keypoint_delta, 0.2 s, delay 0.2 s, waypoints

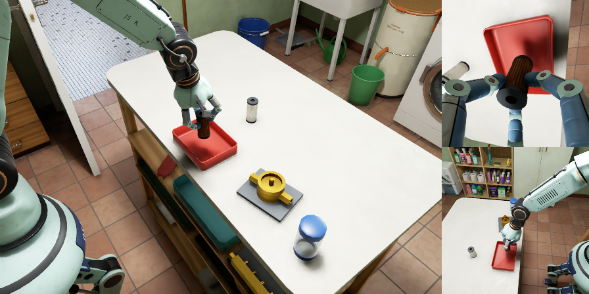R -54 585 692, 17 96 22, -98 15 11, 27, tips 0 -22 146, 19 10 146, -18 11 146. Camera 720, 0 71 70, 100 1 0

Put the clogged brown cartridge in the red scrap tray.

R496515503482502507509498502t500515493i481490490m518489490
